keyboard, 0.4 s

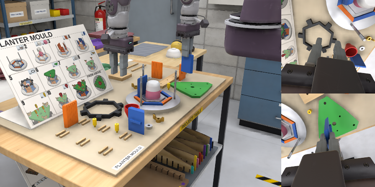R 191 301 1178, 0 100 -1, 72 1 69, 9. L -76 316 985, -1 100 0, 83 1 -55, 30. Base. Camera 467, 0 38 93, 100 0 0

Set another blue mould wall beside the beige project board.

R> d53 f35 w62 q8 x9 L> d54 r7 w51
